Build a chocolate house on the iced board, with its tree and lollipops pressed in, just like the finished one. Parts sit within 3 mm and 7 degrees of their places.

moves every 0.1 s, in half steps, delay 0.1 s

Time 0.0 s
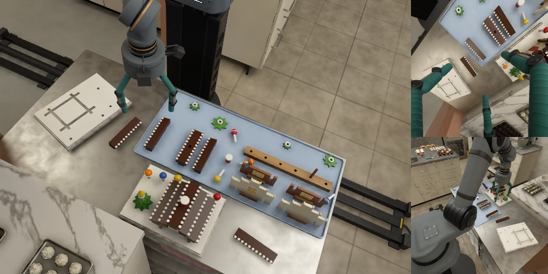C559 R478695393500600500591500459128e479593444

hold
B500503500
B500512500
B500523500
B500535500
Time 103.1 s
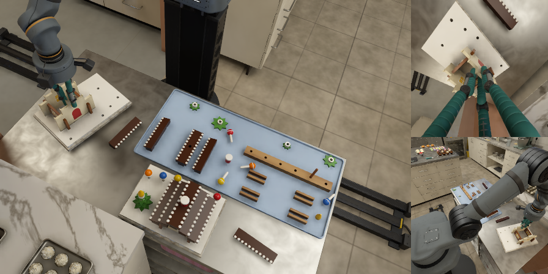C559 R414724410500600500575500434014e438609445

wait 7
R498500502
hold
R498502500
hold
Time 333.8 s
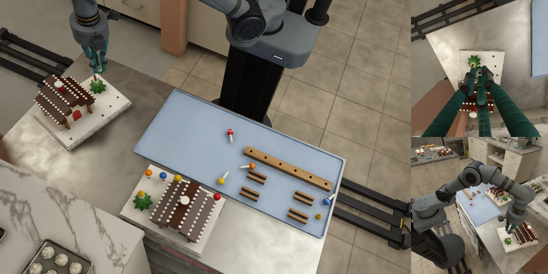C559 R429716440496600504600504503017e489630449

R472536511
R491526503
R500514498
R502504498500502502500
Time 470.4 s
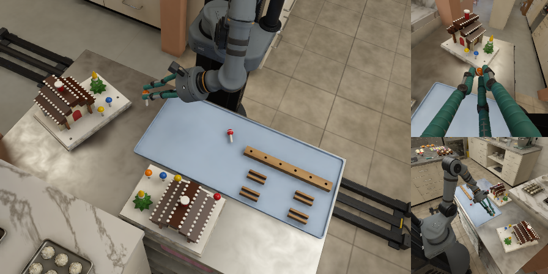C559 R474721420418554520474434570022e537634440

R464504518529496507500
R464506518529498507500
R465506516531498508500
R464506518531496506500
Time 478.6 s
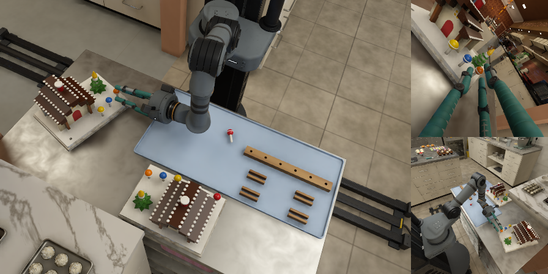C559 R450737431412519544482402507033e517665408

R542448481496500497500
R530438489495500495500
R514458499
hold
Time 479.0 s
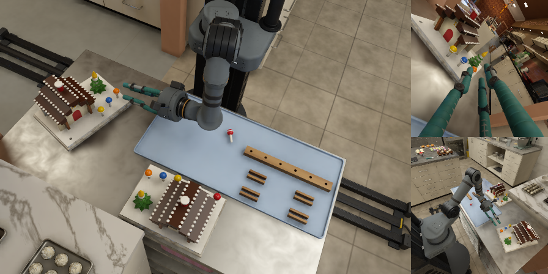C559 R458726427413523543479403509033e526653415

hold
hold
R519496495485500491496
R541492489473500483500
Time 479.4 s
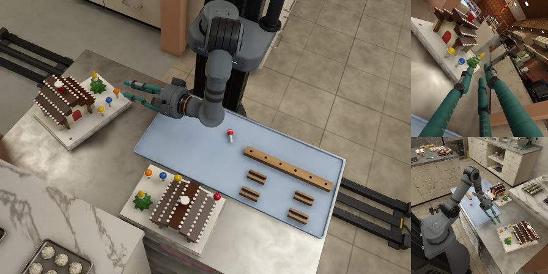C559 R458726427413523543479403509033e526653414

R551488487469502480500
R552490485471504479500e535448567
R547490486471504479500
R549490489471504479500
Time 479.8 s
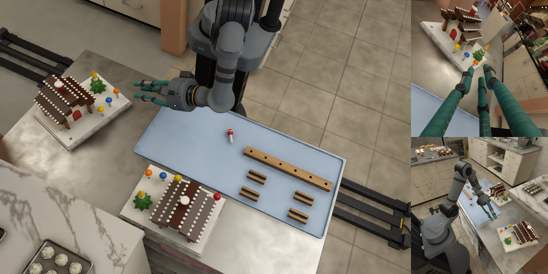C559 R469723424419546536464412532029e534639431

R547492490471506479500
R545494488471508479500
R547496488474508477500
R551496489474508477500
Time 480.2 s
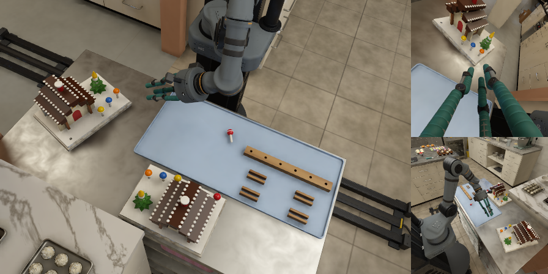C559 R480722422429565527453428551029e537632445

R551496489474508477500
R549498487474510475500
R549498487474510473500
R547498486476510473500
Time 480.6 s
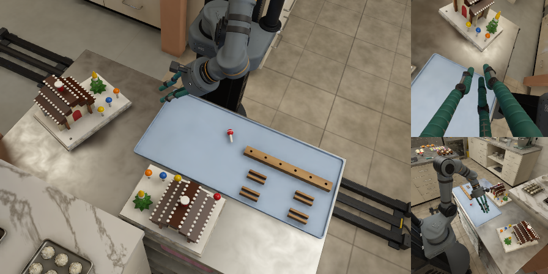C559 R490721419441579518447445565029e538629454

R549498487476512473500
R549498487478512474500
R549500489478512474500
R549504487479512472500
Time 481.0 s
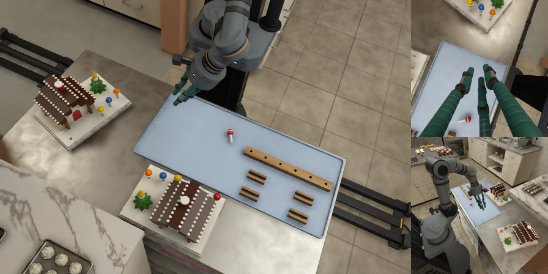C559 R500720416459591507444469577029e538628464

R549504489481514472500
R547502488481514470500
R549504489481512470500e501500529
R551506489483514470500
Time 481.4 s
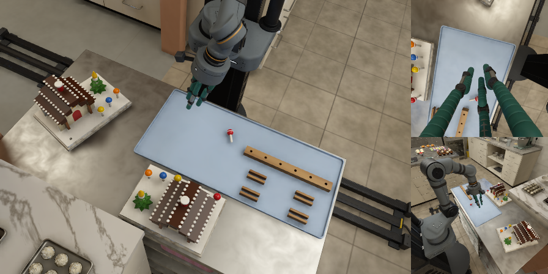C559 R512721413481598494449495586029e538628472

R559508486485516473500
R566508484487520473500
R578514484490526478500
R585520481495530485500
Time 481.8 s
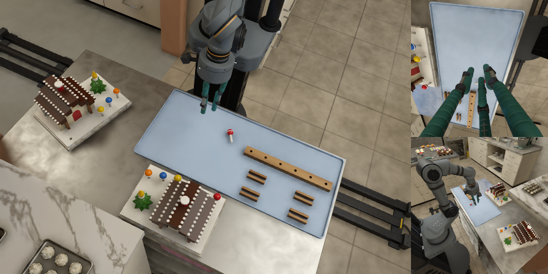C559 R524722411497599485460512591029e538628475

R587526481497532491500
R579532482499530494500
R549548489499522496500
R517564495501514496500
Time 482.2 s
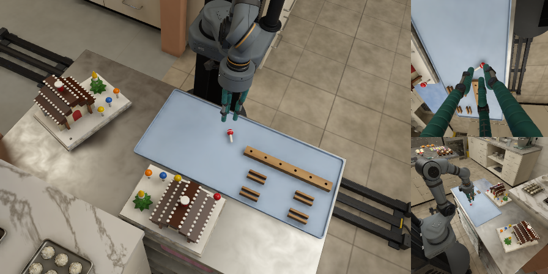C559 R541728406501599483483517597029e544627471

R500554498
R498534500498504498500
R500514502498502500500
hold
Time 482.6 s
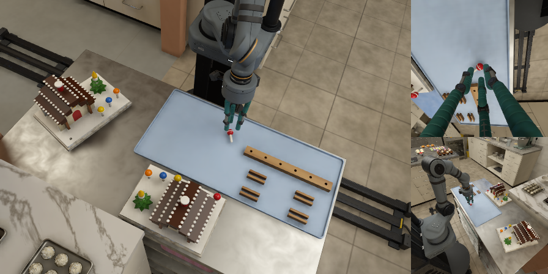C559 R544739406502599483491517598029e545628463

R500500500
hold
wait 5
R500506500
R498512498
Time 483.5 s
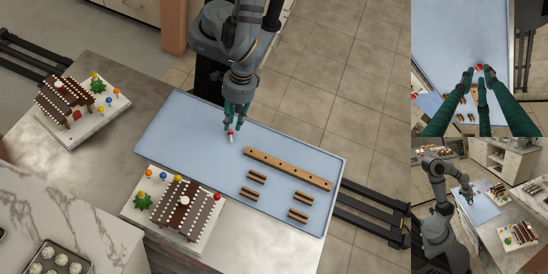C559 R544739406501598483490517598029e545628463

R498516498
R498518498
R498520498
R498518498
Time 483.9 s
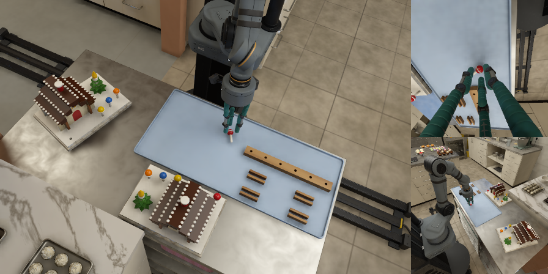C559 R544742405501598483490517598029e545628460

R500516498
R501514496
R500508498
hold
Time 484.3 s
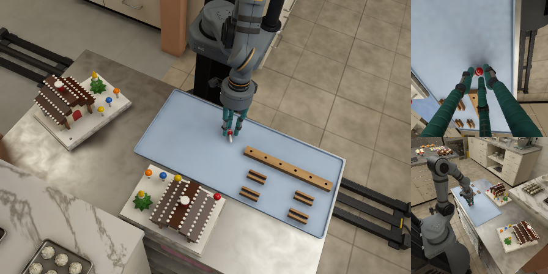C559 R543746405501598483490517598029e545629456

hold
hold
hold
hold
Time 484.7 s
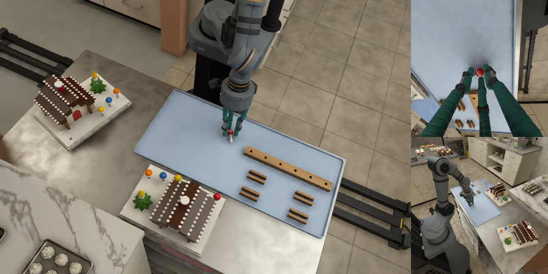C559 R543746405501598483490517598029e545629456

hold
hold
hold
hold
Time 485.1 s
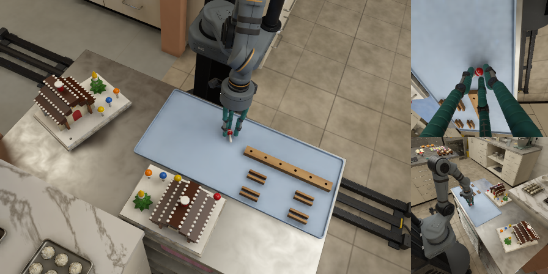C559 R543746405501598483490517598029e545629456

hold
hold
hold
hold
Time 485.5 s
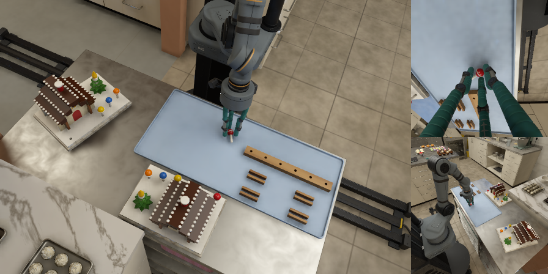C559 R543746405501598483490517598029e545629456

hold
hold
hold
hold
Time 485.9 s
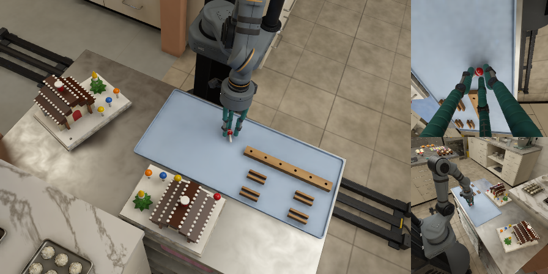C559 R543746405501598483490517598029e545629456

hold
hold
hold
hold
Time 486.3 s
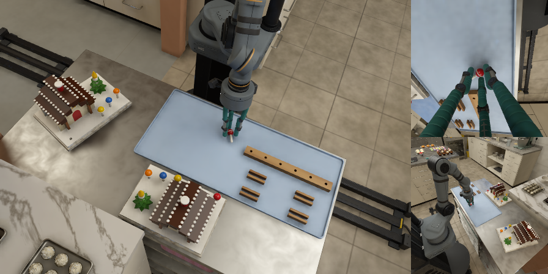C559 R543746405501598483490517598029e545629456

hold
hold
R500500500500500500484
hold
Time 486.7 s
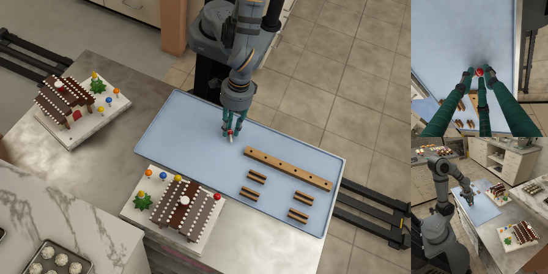C559 R543746405501598483490517598029e545629456

hold
hold
hold
hold
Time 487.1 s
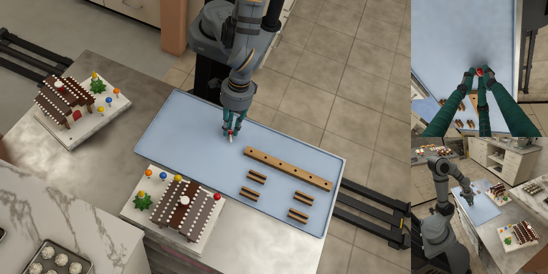C559 R543746405501598483490517598023e545629456

hold
hold
hold
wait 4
R500490502
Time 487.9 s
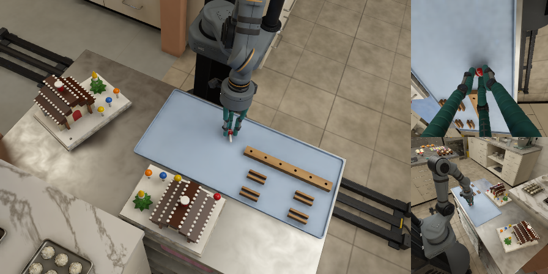C559 R543746405501598483490517598023e545629456

R499476504
R499452504500498500500e509494542
R498434502500494502500
R494426501500490502500
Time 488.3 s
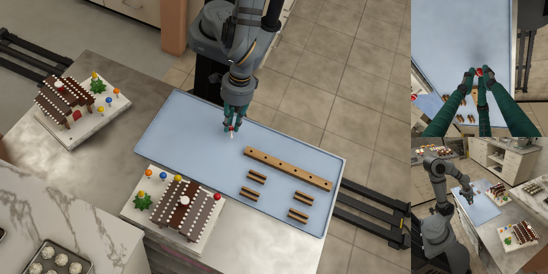C559 R543739405502598482489518598023e545628461

R482432499502486502500
R456450494501478504500
R435470488501472504500
R421482488501472504500
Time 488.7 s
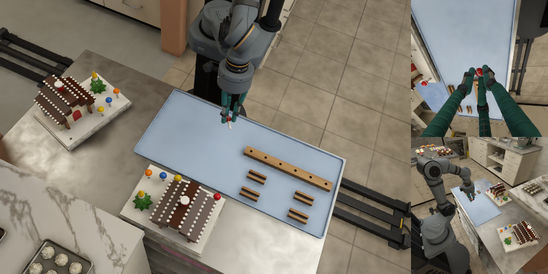C559 R535725404501598482473517595023e541627470

R416488491499472506500
R418490493499472508500
R418488491500472512500
R423490490503474517500
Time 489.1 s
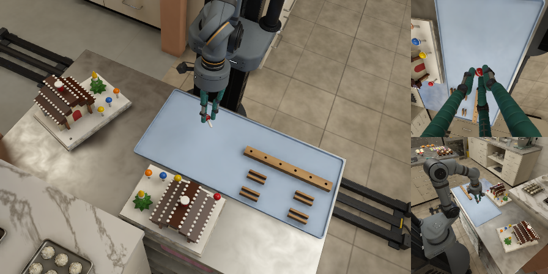C559 R519723403500598482455516588023e534627468

R427490489502478521500
R433490490502482525500
R439492491504482525500
R443494490505484527500e507502483
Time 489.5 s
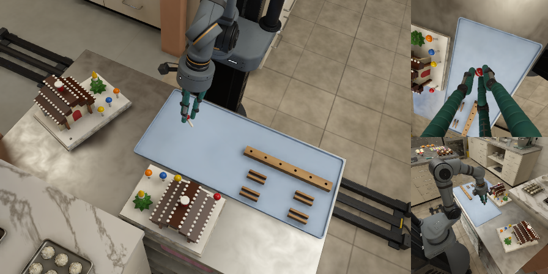C559 R504721401488598484439506579023e529628465

R445494490505486527500
R446494494505486529500
R446496496505486527500
R446498496507488528500
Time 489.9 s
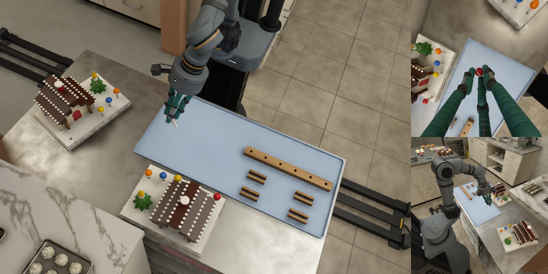C559 R492720399471594485431490572023e530628462

R444498494509488528500
R445498492509486528500
R447498490509486526500
R447500492509488526500
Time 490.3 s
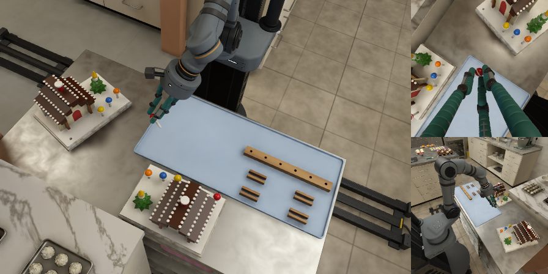C559 R480720398454588488428471563022e529629458

R447500490511488528500
R447500492511490526500
R447500492513490527500
R445502492513490527500
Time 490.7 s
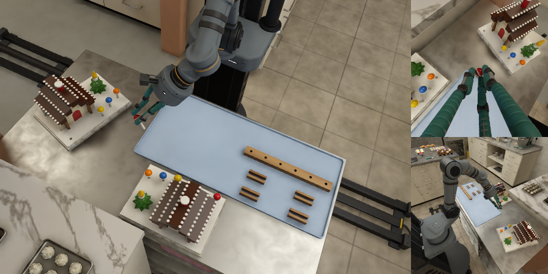C559 R466720396437577491431450552022e528631449

R445504492513490527500
R444502494513490527500
R442502494516490525500
R444502494516492525500
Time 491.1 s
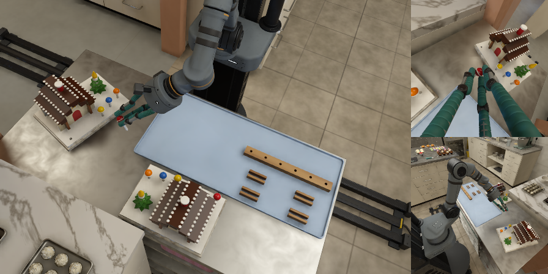C559 R454720394424565494439432540022e524634441

R446504494516494525500
R448504495518494526500
R448506493518494526500
R448506493518494526500
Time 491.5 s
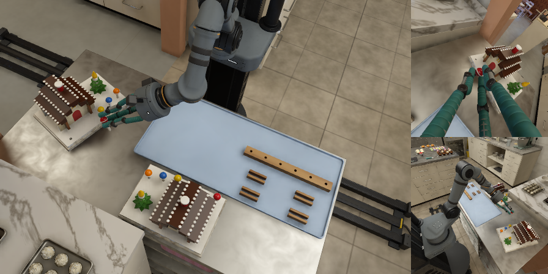C559 R443721392414551498451417528022e519640431

R446506494518494526500
R446506494518494526500
R446506494518496526500
R448506493520498524500
